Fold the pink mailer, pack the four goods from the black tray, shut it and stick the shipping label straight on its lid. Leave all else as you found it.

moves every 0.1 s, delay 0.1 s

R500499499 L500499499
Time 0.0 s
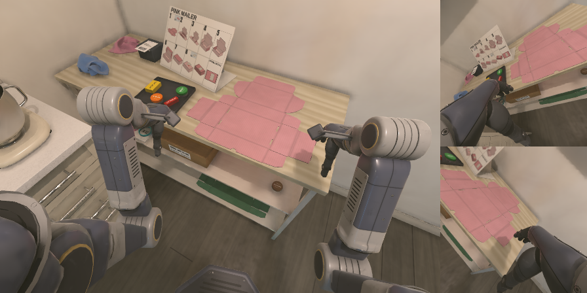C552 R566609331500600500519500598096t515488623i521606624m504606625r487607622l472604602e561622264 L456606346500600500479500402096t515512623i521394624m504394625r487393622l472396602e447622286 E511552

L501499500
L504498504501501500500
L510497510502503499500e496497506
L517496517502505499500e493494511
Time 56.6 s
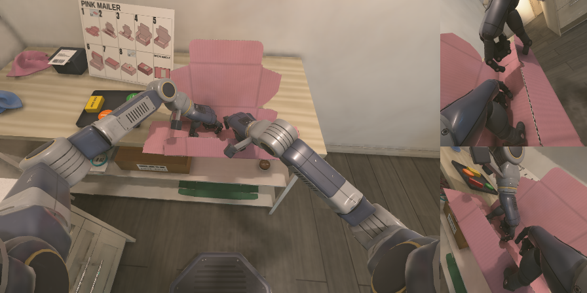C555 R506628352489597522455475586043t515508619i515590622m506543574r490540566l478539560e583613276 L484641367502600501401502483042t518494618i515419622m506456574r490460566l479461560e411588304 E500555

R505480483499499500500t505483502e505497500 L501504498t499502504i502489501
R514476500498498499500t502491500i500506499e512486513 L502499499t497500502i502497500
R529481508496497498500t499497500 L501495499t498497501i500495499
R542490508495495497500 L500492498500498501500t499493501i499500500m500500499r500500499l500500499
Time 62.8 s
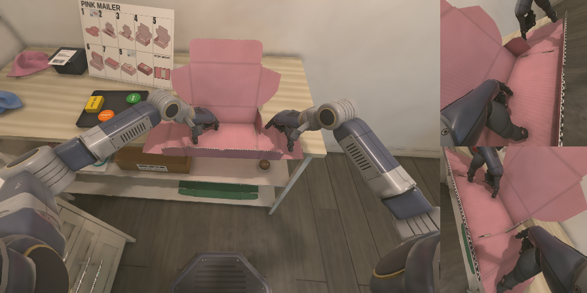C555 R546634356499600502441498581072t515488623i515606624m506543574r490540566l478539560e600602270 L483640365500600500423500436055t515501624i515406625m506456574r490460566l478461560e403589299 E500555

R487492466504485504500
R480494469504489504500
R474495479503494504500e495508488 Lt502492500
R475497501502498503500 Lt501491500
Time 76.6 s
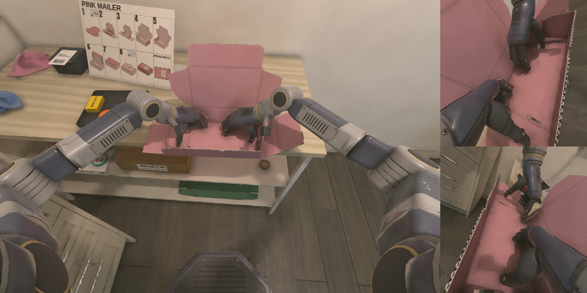C555 R513640363499600501406499535077t515501624i521594626m504592625r487594621l472595607e590588299 L471638365500600500429500429071t515512623i515396624m506456574r490460566l478461560e397590293 E500555

Rm498509501 L500500501i500497499
hold
Rt499501500m498510501
L497501498i499500500
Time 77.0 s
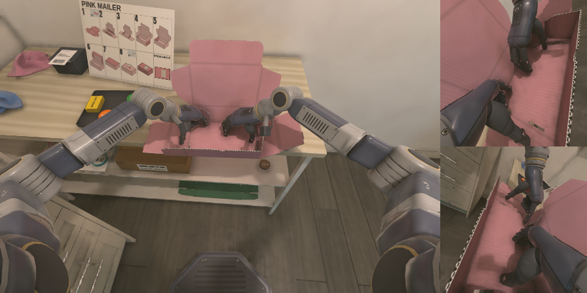C555 R513640363499600501406499535077t515501624i521594626m504593625r487594621l472595607e590588299 L472638367500600500429500429072t515512623i516394623m506456574r490460566l478461560e398590294 E500555

L488501490i500502500
Rt500501501 L477500485i499503501
L468498487i500503501
Rt500500501 L463495494i500500501e481497479
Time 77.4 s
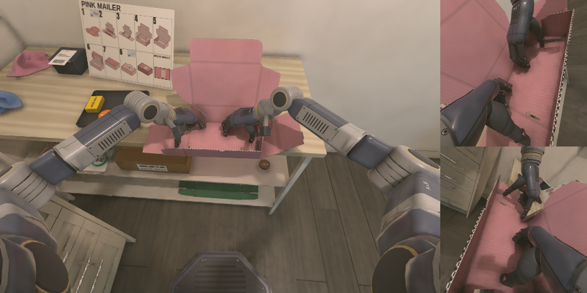C555 R513640363499600501406499535077t515501624i521594626m504593625r487594621l472595607e590588299 L467638363500600500429500429071t515512623i515396624m506456574r490460566l478461560e394591289 E500555

Rm499510501 L462492504i500499500e485492487
Rm500504501 L468490510i500498499e490491494
Rt500505500i500498500m500500501 L483494508
R502514498t500511500i500495500m500498500 L496499503
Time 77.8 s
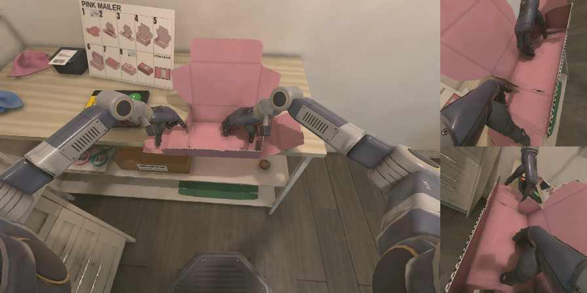C555 R513640363499600501406499535077t515501625i521594626m504593625r487594621l472595607e590588299 L452635363500600501429501429071t515512623i515396624m506456574r490460566l478461560e388589283 E500555

Rt500516500i500493500m500497500
Rt500515501
Rt500511501i500496501m500498501
Rt500508501i500497501m500499501
Rt500506500i500498500m500500501 L501501502
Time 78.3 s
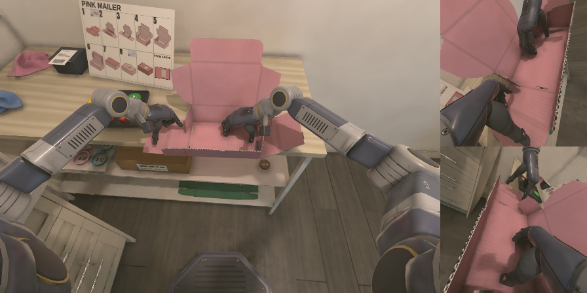C555 R513640363500600501406499535077t515500625i521592626m504592625r487594621l472595607e590588299 L450635364500600500429500429069t515512623i515399625m506456574r490460566l478461560e388588283 E500555

Rt500505500i500499500
Rt500504500
hold
Rt500503501m500501501
Ri500501500
Rt500502501 L503495485502504498500
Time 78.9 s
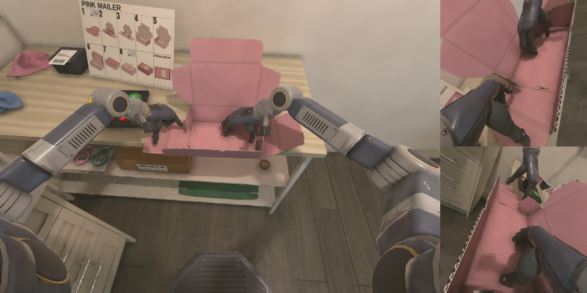C555 R513640363499600501406499535077t515500624i521592625m504592625r487594621l472595607e590588299 L451635364500600500429500429069t515512623i515399625m506456574r490460566l478461560e388588283 E500555

Rt500502500 L506489463505510495500
Ri500501500 L511488453506512493500e488513460
L516491455504510494500
L523495475503506496500
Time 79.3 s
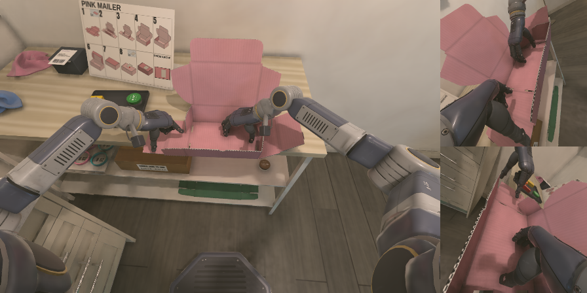C555 R513640363499600501406499535077t515500624i521592625m504592625r487594621l472595607e590588299 L453631352507600506422509438069t515512623i515399625m506456574r490460566l478461560e385592271 E500555

L529498501502502497500
L526501524501499498500
L517503538500496498500
L515505542500494499500e516494534
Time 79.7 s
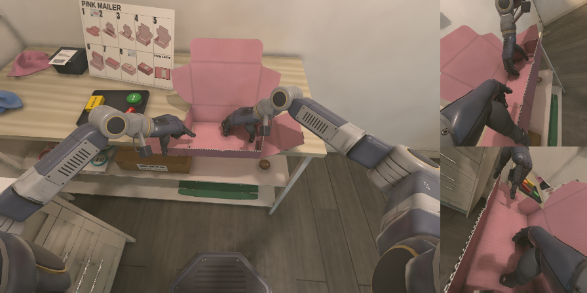C555 R513640363499600501406499535077t515500624i521592625m504592625r487594621l472595607e590588299 L464630350512599510420515442070t515512623i515399625m506456574r490460566l478461560e387595273 E500555

L521507539500494500500e518492536
L530509530499494502500
L537511520497493504500
L538513508495491506500
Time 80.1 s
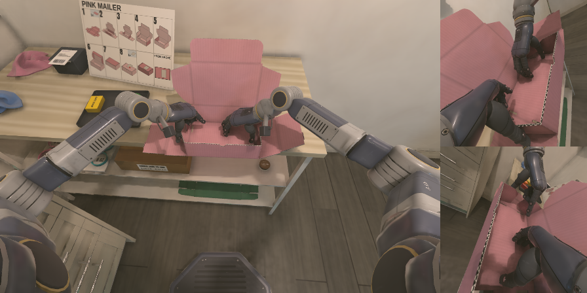C555 R513640363499600501406499535077t515500624i521592626m504592625r487594621l472595607e590588299 L473633366511599509425514435071t515513623i515399625m506456574r490460566l478461560e396593289 E500555

L536515496494488507500
L528512488495488505500t501499501
L519507486498490503500
L509504490499494501500
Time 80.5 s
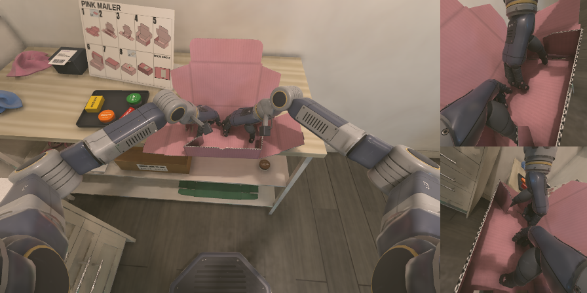C555 R513640363499600501406499535077t515500624i521592626m504592625r487594621l472595607e590588299 L487638365501600501436502424070t514512623i515399625m506456574r490460566l478461560e407592299 E500555

L504502494t502499500i501495498
L503502497500500500500t502500500i502494498
Li502493498
L500500502501503500500i503492497e497496501
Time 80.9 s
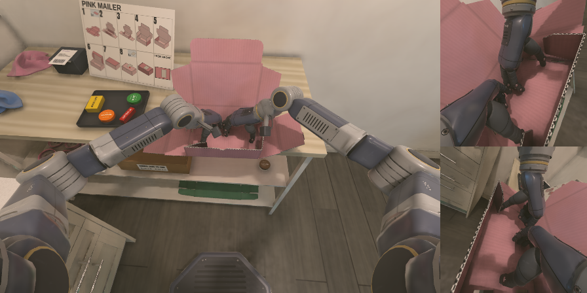C555 R513640363499600501406499535077t515500624i521592626m504592625r487594621l472595607e590588299 L489639363501600501441501419068t515511623i514399625m506456574r490460566l478461560e408594299 E500555

L496498507503505498500i503491497
L488493512507508495500t501501500i503491497
L477489512509510493500t501501500i501494498
L469486506509512491500i499499500
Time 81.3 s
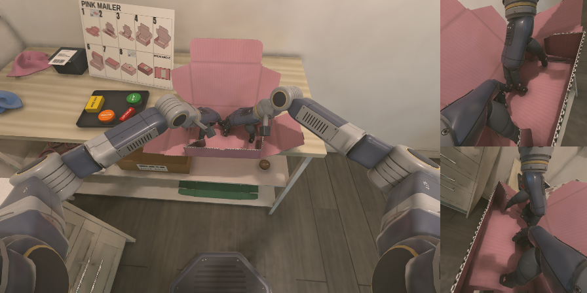C555 R513640363499600501406499535077t515500624i521593626m504592625r487594621l472595607e590588299 L487638366505600506436508424071t516511623i517394624m506456574r490460566l478461560e404593296 E500555

L467484498509514491500t500501500i499503501
L467480489508514491500t499500500
L467476482507513492500i499502501e477503465
L466470480506511493500e480501467
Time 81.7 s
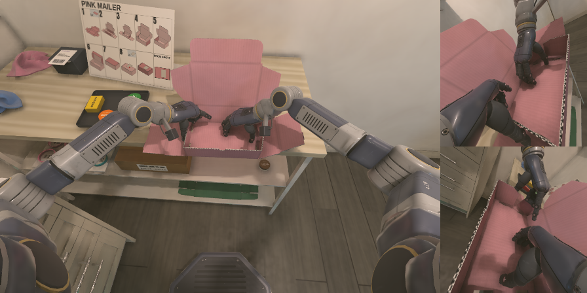C555 R513640363499600501406499535077t515500624i521593625m504592625r487594621l472595607e590588299 L474630366521596517425526440073t516513623i516393623m506456574r490460566l478461560e394595284 E500555

L466465482504509493500e484499472
L477474488502506496500
L491489496
L499499500499501500500
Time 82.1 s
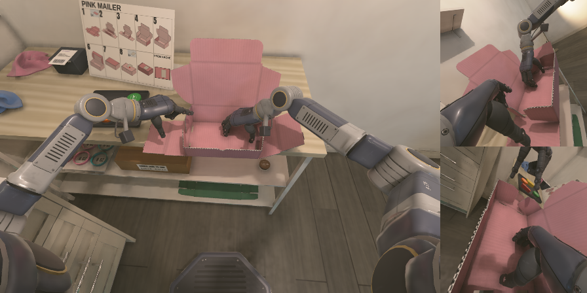C555 R513640363499600501406499535077t515500624i521593625m504592625r487594621l472595607e590588299 L461617359532592521421538452071t515512623i515396624m506456574r490460566l478461560e387595272 E500555

L501501501
Lt500498501i500502501
L490503496500503500500t500490501i500510501
L476506489501508498500t500489501i500512501
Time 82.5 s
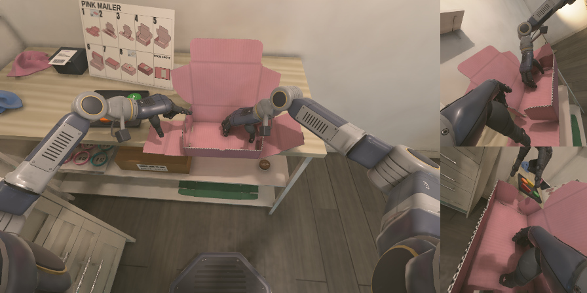C555 R513640363499600501406499535078t515500624i521593625m504592625r487594621l472595607e590588299 L460617359532593520421538452071t515512623i515396624m506456574r490460566l478461560e386595272 E500555

L469507486501510497500t500488500i500513497
L469507485501511497500t500490496i500511490
L472511485501512498500t500489490i500509489e498501491
L475517484500513499500t500491489i500504492
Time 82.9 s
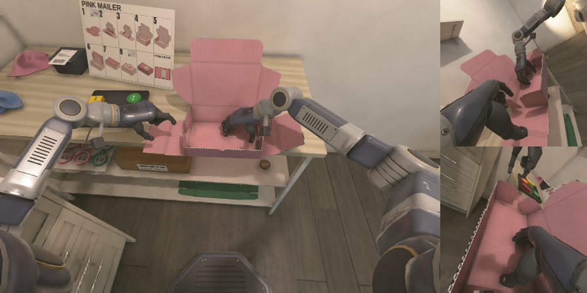C555 R513640363499600501406499535078t515500624i521593625m504592625r487594621l472595607e590588299 L449619353538591517416542464048t515497624i515413622m506456574r490460566l478461560e387598265 E500555

L479524482500514500500t499498495i500503493
L484528482500515500500t500497494i500502497
L491521488499511500500t500495498i500505498m500500499r500500499l501500499
L497508495t500497495i500500499m500500501r499500500l501500500
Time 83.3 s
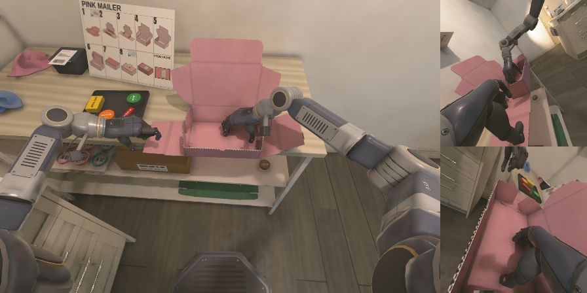C555 R513640363499600501406499535078t515500624i521593625m504592625r487594621l472595607e590588299 L439629345542590510411543483037t515490614i515419611m506456574r490460566l478461560e387600263 E500555

Lt500497500i501503498m500500499r500500499l500500499
L501500500t500502500i500498499m500500501r499500500l500501500
Lt500502500i500497503r500500501
L510488506500496501500t500506507i499488514r500500501l500500501
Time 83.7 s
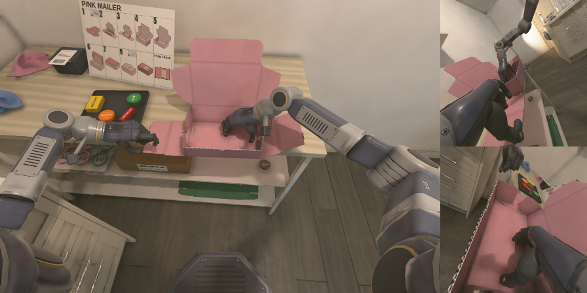C555 R513640363499600501406499535078t515499624i521592625m504592625r487594621l472595607e590588299 L438631343542590507411543486032t515486611i516422610m506456574r490460566l479461559e387600264 E500555

L521470514500490501500t500514513i500481515e495493503
L529463519500486501500t499523511i500482509e494491506
L533466520500484501500t501519505e496491509
L536479521499483502500i500493499e499493512
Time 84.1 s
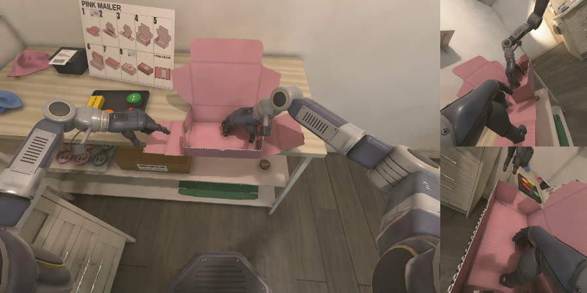C555 R513640363499600501406499535078t515499624i521592625m504592625r487594621l472595607e590588299 L446621349540591512413542475057t515500624i515401625m506456574r490460567l478461560e386597265 E500555

L537497522498483503500t500504499e502494516
L536514520498485504500e505497518
L534526517498488505500
L530530516496490507500
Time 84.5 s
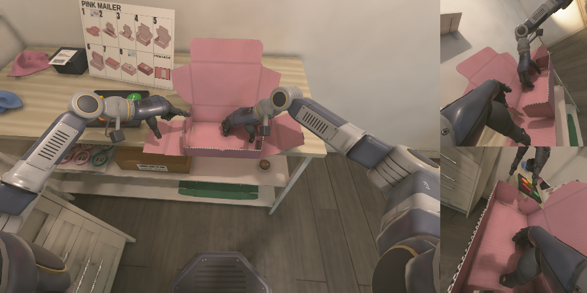C555 R513640363499600501406499535078t515499624i521592625m504592625r487594621l472595607e590588299 L461618358532593518419536454071t516512623i515395624m506456575r490460567l478461560e386594272 E500555

L527530518494491509500
L527527519493491510500
L530522518492490511500
L530517513492487510500
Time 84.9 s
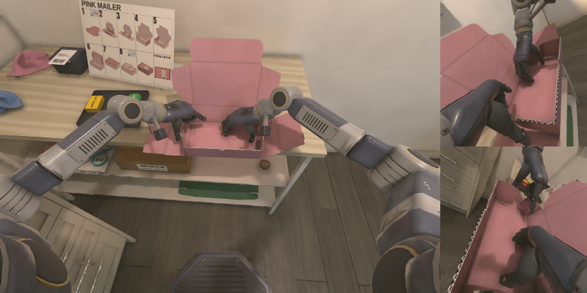C555 R513640363499600501406499535078t515499624i521592625m504592624r487594621l472595607e590588299 L472631365518598513423522440071t515512623i515396624m506456575r490460567l478461560e392591286 E500555

L527514507493484508500e524491529
L521511502495483506500e521496520
L515508499496482505500e519501514
L511507494496482503500t500501500e516506508
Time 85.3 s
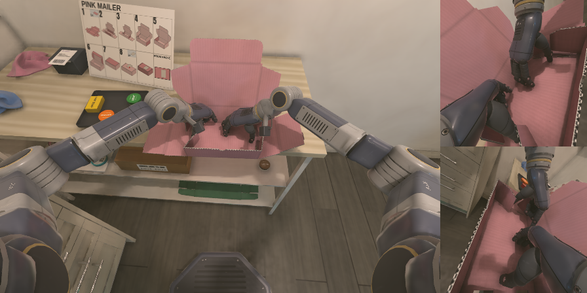C555 R513640363499600501406499535078t515500624i521593625m504592624r487594621l472595607e590588299 L483637368504600504436506423071t515512623i515396624m506456575r490460567l478461560e402588299 E500555

L508506491497482502500e512508504
L506504488499484501500e509508501
L504502487500486500500
L502501491500491500500t502500500
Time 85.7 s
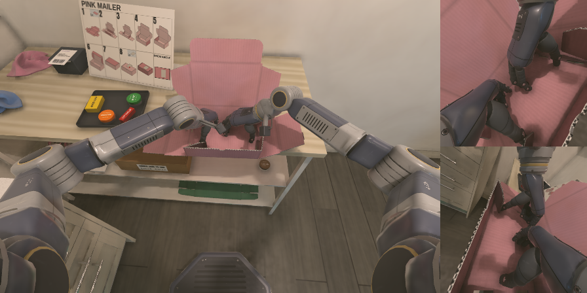C555 R513640363499600501406499535078t515500624i521593625m504592624r487594621l472595607e590588299 L486639364500600501458501409071t514512623i515396624m506456575r490460567l478461560e407590301 E500555

L501501496
hold
hold
L500500501500502500500t503502500
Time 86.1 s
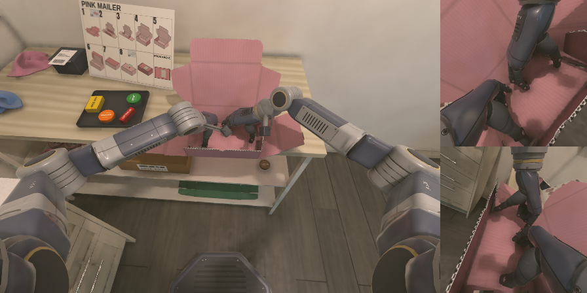C555 R513640363499600501406499535078t515500624i521593625m504592624r487594621l472595607e590588299 L487640362500600501465501406070t514511623i515396624m506456575r490460567l478461560e408592300 E500555

L500500503500504500500
L498499507501508499500
L497497511503514499500
L494495511505517498500
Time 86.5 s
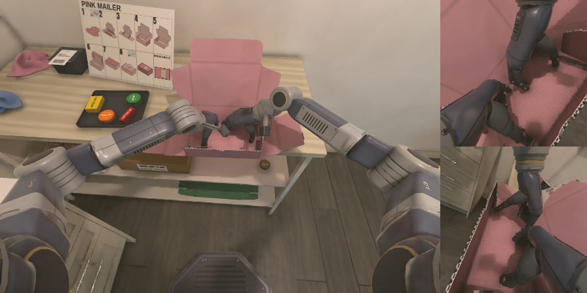C555 R513640363499600501406499535078t515500624i521593625m504592624r487594621l472595607e590588299 L487639363500600501459501409071t517512623i515396624m506456575r490460567l478461560e407591300 E500555

L490494508506517496500
L487492505506516494500t499501500
L485491503506516494500t498500500e478492486
L481489499507516494500e476493482
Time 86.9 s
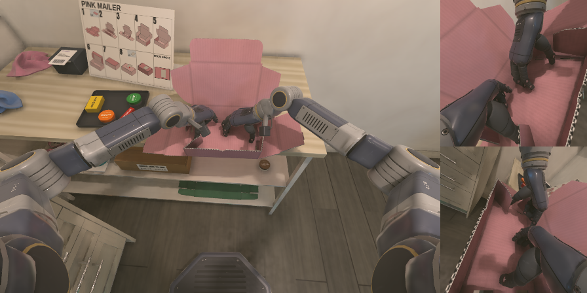C555 R513640363499600501406499535078t515500624i521593625m504592624r487594621l472595607e590588299 L483636367507599509438511423072t517513623i515396624m506456575r490460567l478461560e400589296 E500555

L476487495508515492500e475498475
L472482489507514491500e476504468
L469475483506513492500
L468469480505511493500
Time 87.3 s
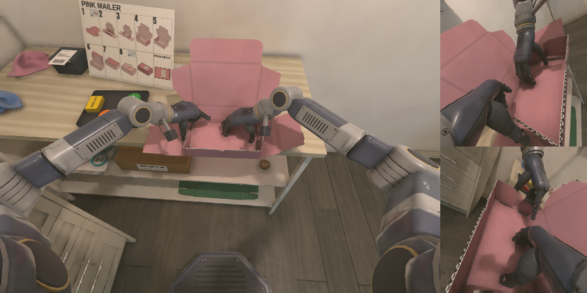C555 R513640363499600501406499535078t515500624i521593625m504592624r487594621l472595607e590588299 L473630365521596517424527440072t515513623i515396624m506456575r490460567l478461560e390588286 E500555

L467465480504509494500
L477473486502506496500
L492489494
L500499499
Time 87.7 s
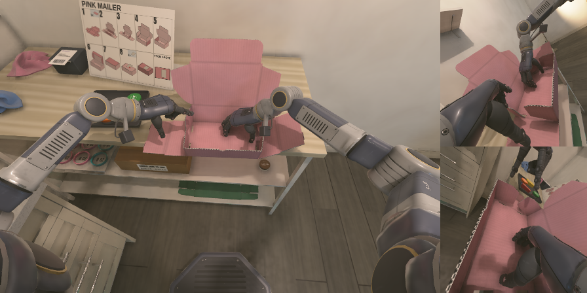C555 R513640363499600501406499535078t515500624i521593625m504592624r487594621l472595607e590588299 L461617358532593520421538452072t515513623i515396624m506456575r490460567l478461560e384590272 E500555

hold
L501500500500500500500t500498501i500502501
L491503496500503499500t500490501i500510501e498501494
L478506491501508498500t500488501i500512501
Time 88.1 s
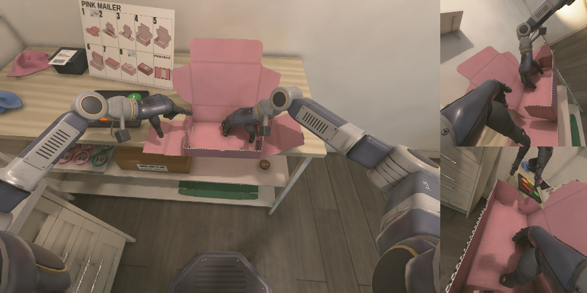C555 R513640363499600501406499535078t515500624i521593625m504592624r487594621l472595607e590588299 L461616358532593520420538453071t515512623i515396624m506456575r490460567l478461560e383590272 E500555

L470508488501510498500t500487501i500513498
L469509486501511498500t500490497i500511490
L471513485500512498500t500489490i500510487
L474518483500514498500t500490486i500504492
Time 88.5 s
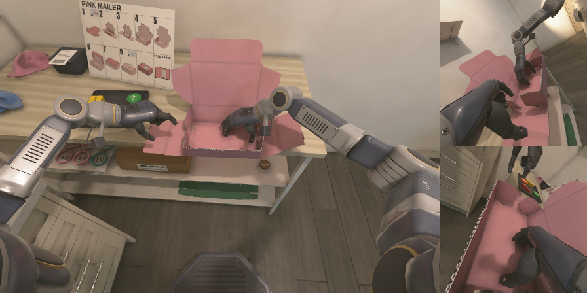C555 R513640363499600501406499535078t515499624i521593625m504592624r487594621l472595607e590588299 L449619353537591517416541465048t515498624i515413623m506456575r490460567l478461560e383594266 E500555

L479523482500515499500t500498494i500503493e501503497
L484527482500514500500t500497493e501501500
L490520488499510501500t500497499i500504498m500500499r500500499l501500499
L497508495t500498497i500500499m500500499l501500500
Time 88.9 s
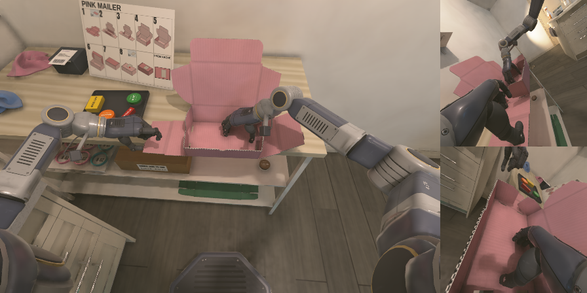C555 R513640363499600501406499535078t515499624i521593625m504592624r487594621l472595607e590588299 L440629345542590509411543483036t515489614i515420611m506456575r490460567l478461560e384596263 E500555

Lt500499498m500501500
L501500500m500500501
L500501500500500500500
L498513503
